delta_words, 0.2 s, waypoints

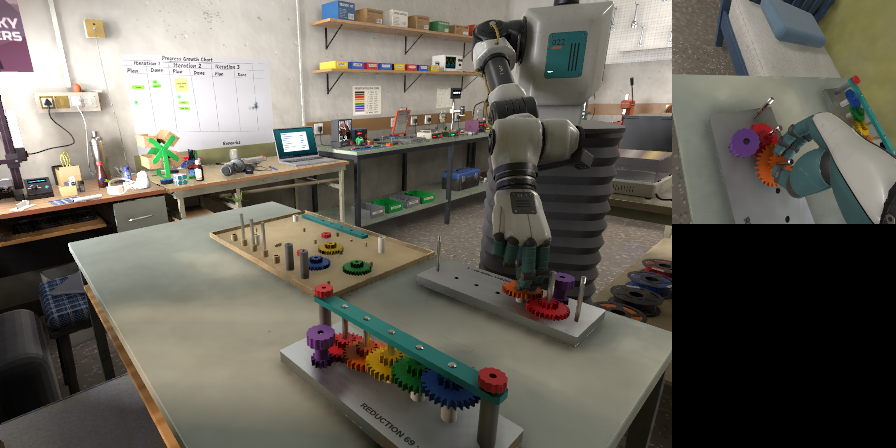R 291 279 584, 2 99 10, -16 10 -98, 12, tips 15 36 123, 24 63 125, 6 63 125, -10 43 56, -22 42 51. Base. Camera 1160, -1 30 95, 100 3 0

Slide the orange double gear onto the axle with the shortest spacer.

R right 0 open 6t500496500i500503500m500504500r500500500l501500500 B500500500
